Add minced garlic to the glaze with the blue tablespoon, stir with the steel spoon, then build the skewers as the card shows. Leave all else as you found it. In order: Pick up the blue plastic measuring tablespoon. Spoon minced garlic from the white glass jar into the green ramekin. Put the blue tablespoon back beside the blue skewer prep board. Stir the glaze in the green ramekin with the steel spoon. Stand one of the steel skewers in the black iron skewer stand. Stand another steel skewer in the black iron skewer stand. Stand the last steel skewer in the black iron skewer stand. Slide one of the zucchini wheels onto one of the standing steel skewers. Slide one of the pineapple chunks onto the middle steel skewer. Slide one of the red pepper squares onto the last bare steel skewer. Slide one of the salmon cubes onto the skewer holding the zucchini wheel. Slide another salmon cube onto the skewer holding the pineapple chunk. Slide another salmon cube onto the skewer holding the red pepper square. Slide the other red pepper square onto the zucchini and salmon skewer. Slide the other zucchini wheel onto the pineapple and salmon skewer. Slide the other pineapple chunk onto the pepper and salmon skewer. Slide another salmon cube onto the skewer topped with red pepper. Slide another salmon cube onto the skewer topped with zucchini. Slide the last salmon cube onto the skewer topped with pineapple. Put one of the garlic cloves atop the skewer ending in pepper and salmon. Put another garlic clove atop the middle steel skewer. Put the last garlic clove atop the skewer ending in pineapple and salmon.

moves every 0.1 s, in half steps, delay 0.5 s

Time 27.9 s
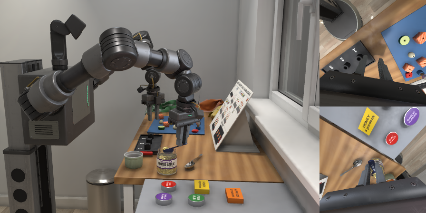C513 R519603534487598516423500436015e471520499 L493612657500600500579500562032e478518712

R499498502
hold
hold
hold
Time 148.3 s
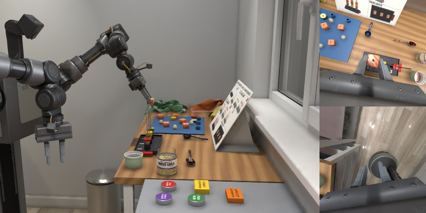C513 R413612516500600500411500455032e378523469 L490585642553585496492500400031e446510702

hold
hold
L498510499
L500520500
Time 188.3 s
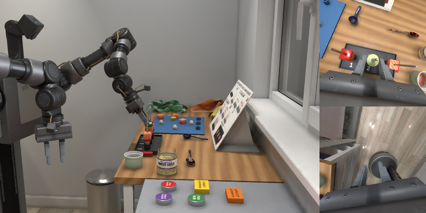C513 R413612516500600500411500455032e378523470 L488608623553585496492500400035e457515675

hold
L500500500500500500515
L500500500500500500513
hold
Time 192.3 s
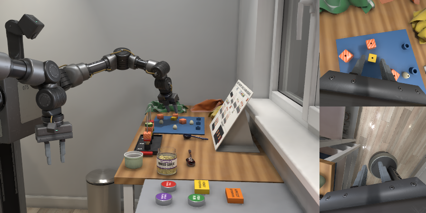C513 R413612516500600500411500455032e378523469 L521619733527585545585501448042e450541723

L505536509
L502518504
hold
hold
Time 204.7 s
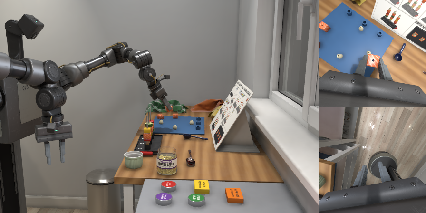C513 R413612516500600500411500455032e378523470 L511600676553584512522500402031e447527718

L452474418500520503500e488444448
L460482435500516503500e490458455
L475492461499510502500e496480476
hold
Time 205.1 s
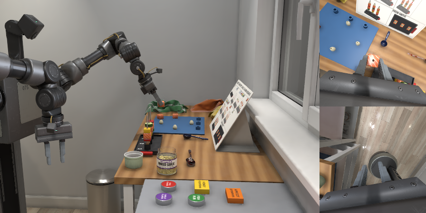C513 R413612516500600500411500455032e378523470 L500590658554584503506500400031e446516709

hold
hold
L499510502
L499522502
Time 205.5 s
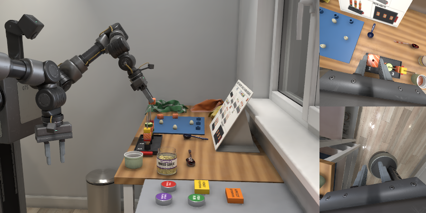C513 R413612516500600500411500455032e378523470 L491585642553585497493501400031e445507701

L500528503
L502530501
L502538501
L500548500
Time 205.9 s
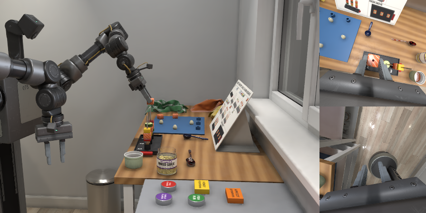C513 R413612516500600500411500455032e378523469 L490585642552585496492500400031e445507701

L500556500
L500560500
L499548502
L499530502e509512492
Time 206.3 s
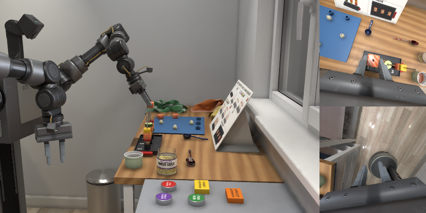C513 R413612516500600500411500455032e378523469 L491591642552585496492500400031e448511700

hold
L498502499
hold
hold
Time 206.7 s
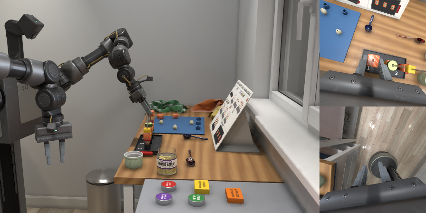C513 R413612516500600500411500455032e378523469 L491603642552585496492500400031e453517699

hold
hold
L500500500501500498514
hold
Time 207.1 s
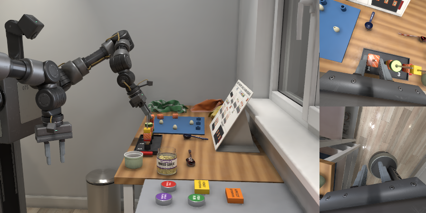C513 R413612516500600500411500455032e378523469 L490606642553585496492500400031e453518698

L500500500500500500500
hold
L499494502
L500464500
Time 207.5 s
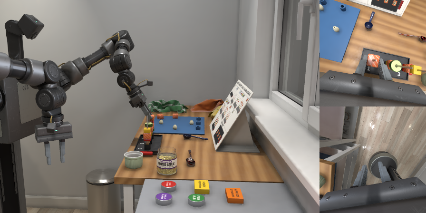C513 R413612516500600500411500455032e378523469 L490606642553585496492500400031e453518698

L500432503
L503410515
L509410533
L519440565e457494571
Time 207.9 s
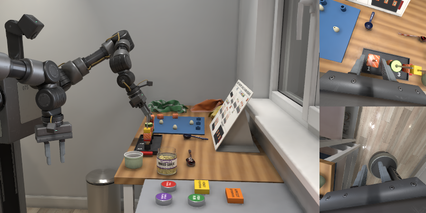C513 R413612516500600500411500455032e378523469 L491606642553585496492500400045e453517698

L528478594e461524590
L532510608e466548597
L534522609e469562594
L532528608e466564587
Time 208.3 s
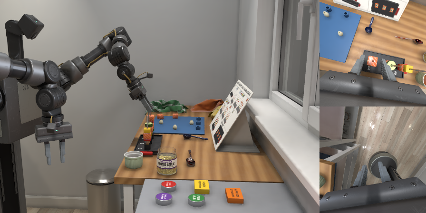C513 R413612516500600500411500455032e378523469 L491591644553585496492500400045e446511704

L531530607
L529530605501500498500
L530530604
L532530605
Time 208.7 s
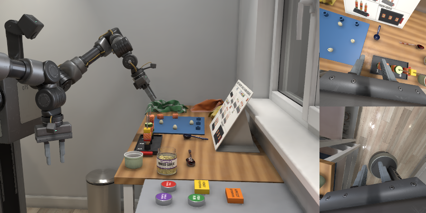C513 R413612516500600500411500455032e378523469 L497588663553585495492500400045e438519723

L531532607500500500500
L529532605
L531532607e472562534
L531530607501500498500e481554523
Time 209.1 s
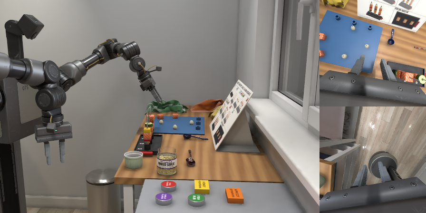C513 R413612516500600500411500455032e378523469 L503594685553585495492500400045e431533739

L531530607e482546519
L532528605e487534513
L530528604
L533530604501500498500
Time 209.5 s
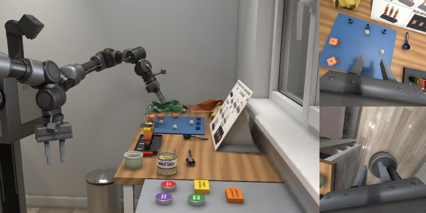C513 R413612516500600500411500455032e378523469 L509600707552585495491499400045e425547747

L533536595
L529546568
L525552539
L515534513
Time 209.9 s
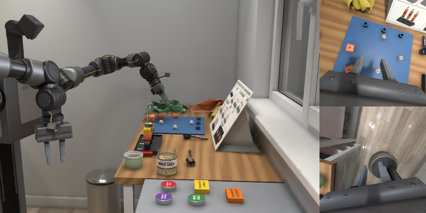C513 R413612516500600500411500455032e378523469 L516607729553585495491499400045e422554750

hold
hold
hold
hold
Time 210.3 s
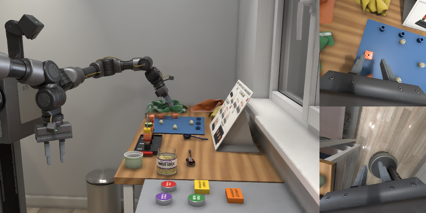C513 R413612516500600500411500455032e378523469 L522616746552585495491500400045e424556749

hold
L507524498
L513546497
L514556499e518516491
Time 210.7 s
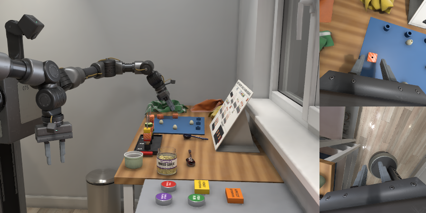C513 R413612516500600500411500455032e378523470 L523618747553585495491500400045e425556748

L514546499e514516493
L508528499e509512495
hold
hold
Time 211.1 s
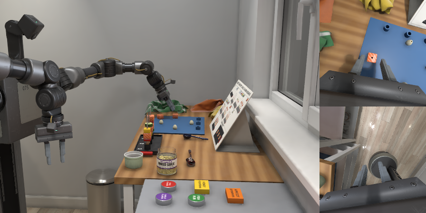C513 R413612516500600500411500455032e378523470 L524622747553585495491500400045e426557748

L498496499500500500482
hold
L500500500
hold
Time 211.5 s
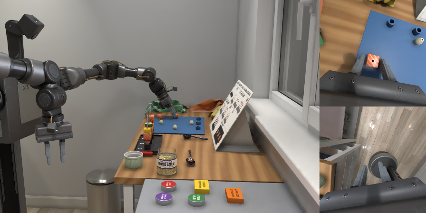C513 R413612516500600500411500455032e378523470 L526630747553585495491500400045e429559746

L498496499
L496470489500500500495
L493444474
L484436445
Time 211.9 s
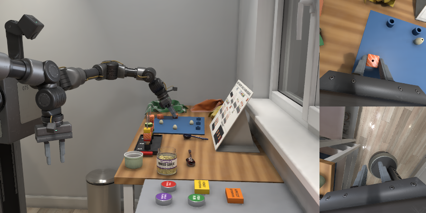C513 R413612516500600500411500455032e378523470 L526629747553585495491500400032e429559746

L474446418
L470454405
L470456402
L471456400
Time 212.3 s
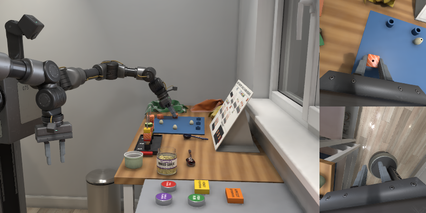C513 R413612516500600500411500455032e378523470 L526626745553585495491500400031e427558747

L470456399
L470456399e520466483
L470456399
L471454400
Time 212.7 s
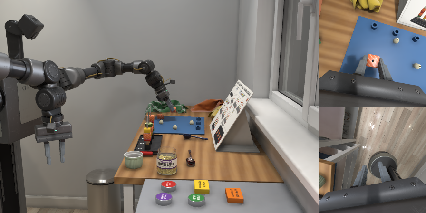C513 R413612516500600500411500455032e378523470 L521615729553585496491500400031e425556748

L470456399
L470456399e536442457
L470456399e531422450
L471458400e529418443
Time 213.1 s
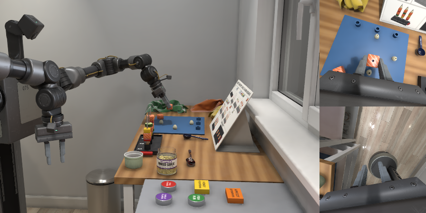C513 R413612516500600500411500455032e378523470 L515607711553584495491500400031e428552746

L468462398e528418435
L468468398e529424428
L468472398e530432424
L468478395e528432414
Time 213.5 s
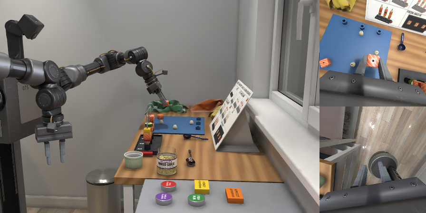C513 R413612516500600500411500455032e378523470 L509596689553585495491500400031e436539737

L468482395e522430406
L469486393500498500500e521438400
L466492394e524454400
L468498395e522464399
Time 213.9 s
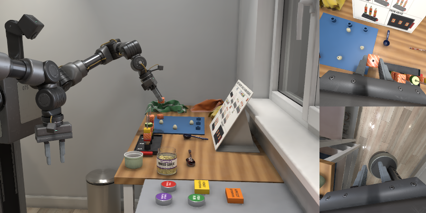C513 R413612516500600500411500455032e378523470 L502589668553585496491500400031e442523723

L470500396e516468396
L474500413e511476412
L480498434e506484434
L488500464
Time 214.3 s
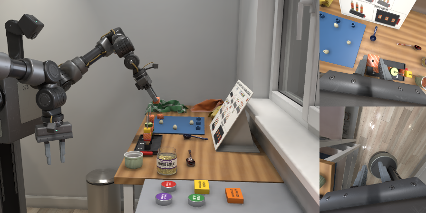C513 R413612516500600500411500455032e378523470 L496585646553585496492500400031e446511703

L495502488
hold
hold
L500498500
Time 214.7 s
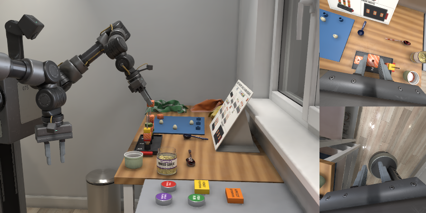C513 R413612516500600500411500455032e378523470 L490585626553585496492500400031e449505684

L500498500
L500504500
L502516501
L500524500
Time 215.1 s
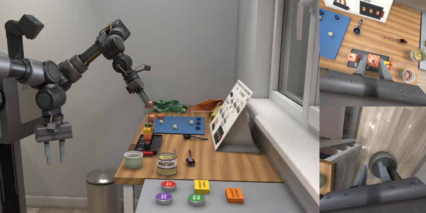C513 R413612516500600500411500455032e378523470 L489586623553585496492500400031e449505682

L501526498
L500530500
L500538500
L499548502
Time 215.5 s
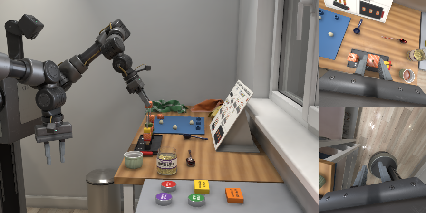C513 R413612516500600500411500455032e378523469 L489586623553585496492500400031e450506682

L500556500
L500548500
L500532500
L500516500
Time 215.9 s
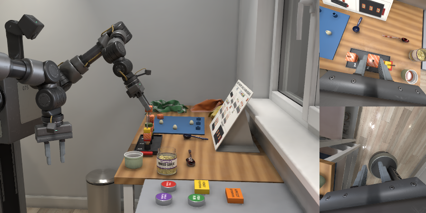C513 R413612516500600500411500455032e378523469 L489592623553585496492500400031e453509680

hold
hold
hold
hold
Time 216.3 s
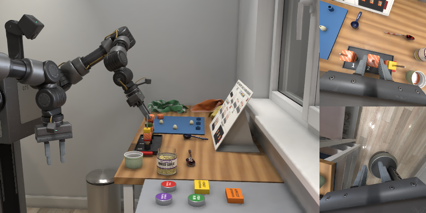C513 R413612516500600500411500455032e378523469 L489602623553585496492500400031e457515678

L499500502
hold
L499498502
Le496492499
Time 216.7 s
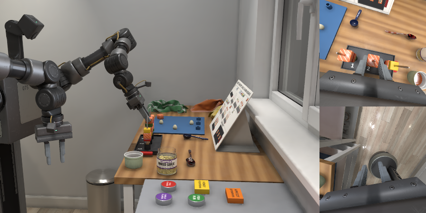C513 R413612516500600500411500455032e378523469 L489604623553585496492500400031e457516678

hold
hold
L498500499500500500514
hold
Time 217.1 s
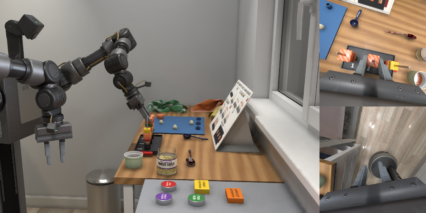C513 R413612516500600500411500455032e378523469 L489604623553585496492500400031e457515678

hold
hold
L500494500
L500466500
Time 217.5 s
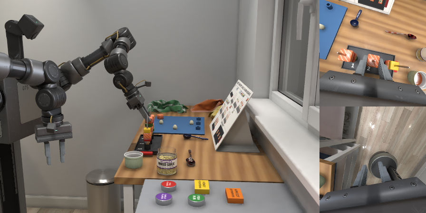C513 R413612516500600500411500455032e378523469 L489603623553585496492500400031e457515678

L500434503
L501410517500504500500
L505408535500508500500
L511434564500514500500e461486600
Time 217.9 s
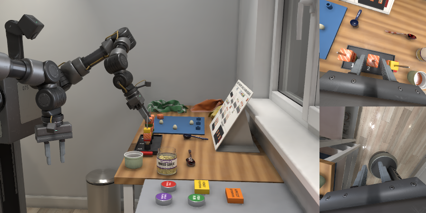C513 R413612516500600500411500455032e378523469 L489603623553585496492500400045e456514678

L518466591500518500500e465514622
L526498603500522500500e472544633
L532516605500524500500e473564632
L534530599500524500500e472574617
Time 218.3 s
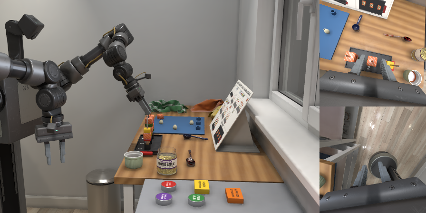C513 R413612516500600500411500455032e378523469 L489592624553585496491500400045e452509682

L535538595500522500500e471580606
L534542594500522500500e467582595
L531542597500522500500
L527540598500522500500e460588579
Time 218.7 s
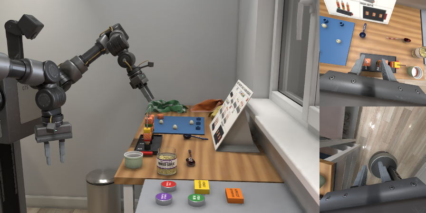C513 R413612516500600500411500455032e378523469 L493584643552585488477500403045e444514712

L522534602500522500500
L518528604501522498500
L514526605501524498500
L511524606501524498500
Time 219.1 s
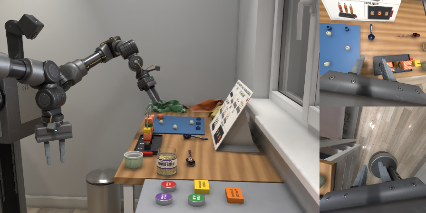C513 R413612516500600500411500455032e378523469 L501592663549585479461500408045e437531733

L509522604500522500500
L509522604500522500500
L508522606500524500500
L505522606501524498500
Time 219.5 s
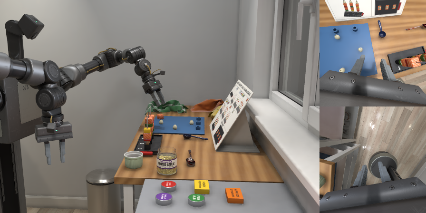C513 R413612516500600500411500455032e378523469 L505599684545585472447500415045e427546745

L501522608501524498500
L492524606503524500500e507492495
L485522605502524501500e513480490
L475522604502522501500
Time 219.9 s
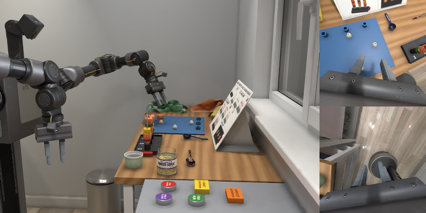C513 R413612516500600500411500455032e378523469 L507603706539585464434499425045e422553750

L470526595503520500500
L476540566503514500500
L489550532502508501500
L498538509502504501500
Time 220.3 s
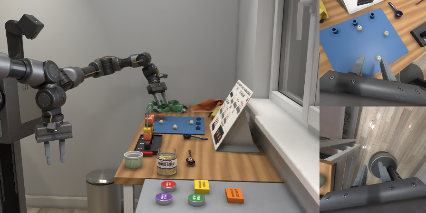C513 R413612516500600500411500455032e378523469 L506608728533585458421500438045e423552749

hold
hold
hold
hold
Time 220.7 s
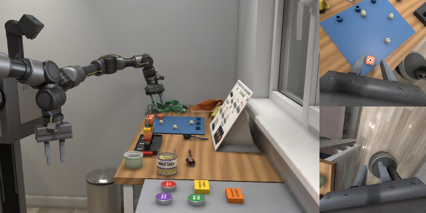C513 R413612516500600500411500455032e378523469 L501615745528585454415500448045e427552746

L504526495
L508548491
L507554488
L506544490
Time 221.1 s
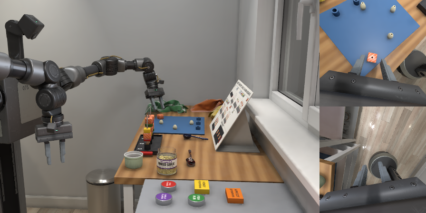C513 R413612516500600500411500455032e378523469 L501618746527585454414500449045e428552746

L502528494
hold
hold
L500498500500500500482
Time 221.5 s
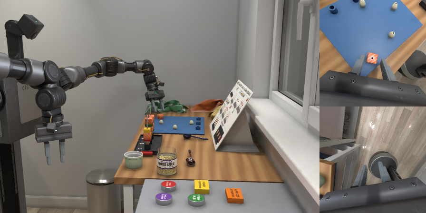C513 R413612516500600500411500455032e378523469 L502625744527585455414500449045e428556747

hold
hold
hold
hold
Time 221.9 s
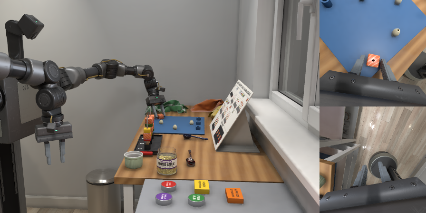C513 R413612516500600500411500455032e378523469 L503629743527585455414500449045e427557747

hold
L500496497500500500495
L499472486500498500500
L500448469500494500500
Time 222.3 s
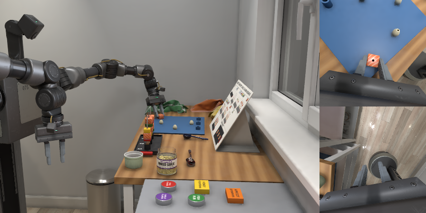C513 R413612516500600500411500455032e378523469 L503629743527585455414500449031e427557747

L500444438500488500500
L499454411500484500500
L499464395498482499500
L501468393498480499500
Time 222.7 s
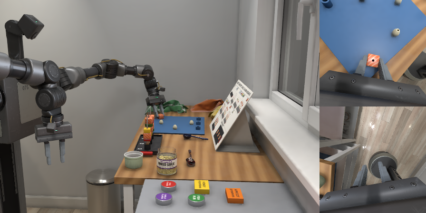C513 R413612516500600500411500455032e378523469 L503629743527585455414500449031e427557748

L501468393498480499500
L499466392500480500500
L499466389499480502500
L499468392499480502500
